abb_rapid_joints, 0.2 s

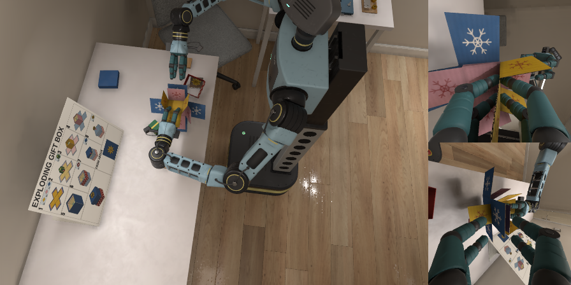R joints 66 41 -69 100 107 -56 -45, 476 10 1029, -1 79 -61, -1 61 79, 40, tips 19 -28 131, 19 28 131, -19 28 131, -19 -28 131. L joints 28 39 -32 75 -52 80 -93, 478 129 954, -8 -99 -15, 0 -15 99, 0, tips 19 6 129, 19 -5 128, -19 -5 130, -19 6 130. Torso joints 729. Base. Camera 270 706 2118, 2 -37 -93, -99 -12 2
T_ROB_R: MoveAbsJ [65.9,40.9,-69.2,100.0,107.0,-56.3,-44.9], vmax, fine, tool0;
T_ROB_R: g_MoveTo 40.1;
T_ROB_R: Set_thumb [18.6,-28.2,131.2];
T_ROB_R: Set_index [18.6,28.1,131.0];
T_ROB_R: Set_middle [-18.6,28.2,131.2];
T_ROB_R: Set_ring [-18.6,-28.4,131.4];
T_ROB_L: MoveAbsJ [27.8,39.0,-32.0,74.9,-51.7,80.5,-92.7], vmax, fine, tool0;
T_ROB_L: g_MoveTo 0.0;
T_ROB_L: Set_thumb [18.6,6.3,128.6];
T_ROB_L: Set_index [18.6,-5.4,128.4];
T_ROB_L: Set_middle [-18.6,-4.8,130.4];
T_ROB_L: Set_ring [-18.6,6.4,129.8];
Set_torso [728.9];
Set_base [0.0,0.0,0.0];

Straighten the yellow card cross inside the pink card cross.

T_ROB_R: g_MoveTo 39.6;
T_ROB_R: Set_thumb [18.7,-28.5,131.1];
T_ROB_R: Set_index [18.6,27.6,130.9];
T_ROB_R: Set_middle [-18.6,28.4,131.0];
T_ROB_R: Set_ring [-18.6,-28.2,131.4];
T_ROB_L: Set_thumb [18.6,-3.0,124.4];
T_ROB_L: Set_index [18.6,8.8,120.2];
T_ROB_L: Set_middle [-18.6,17.1,117.4];
T_ROB_L: Set_ring [-18.6,-12.6,118.7];
